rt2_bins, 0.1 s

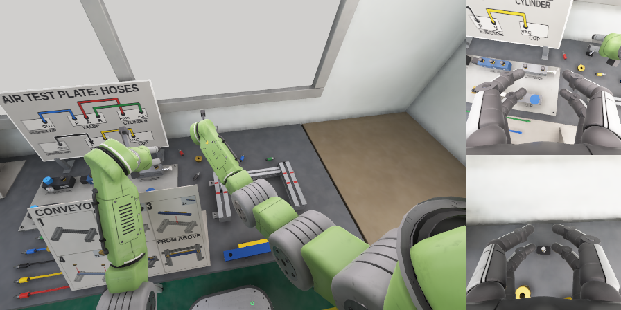R 785 -29 73, 70 -4 -71, -6 -100 0, 28, tips 18 -22 147, 18 22 147, -18 22 147, -18 -22 147. L 561 188 221, 65 5 -76, 8 -100 0, 60, tips 18 38 146, 18 -38 147, -18 -38 147, -18 38 147. Base. Camera 108 -15 744, 61 -13 -78, -20 -98 0

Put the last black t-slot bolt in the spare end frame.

0 128 128 121 128 128 128 197 128 128 128 128 128 128 128 128 128 128 128 128 128 128 128 128 128 128 135 128 128 128 128 128 128 128 128 128 128 128 128 128 128 128
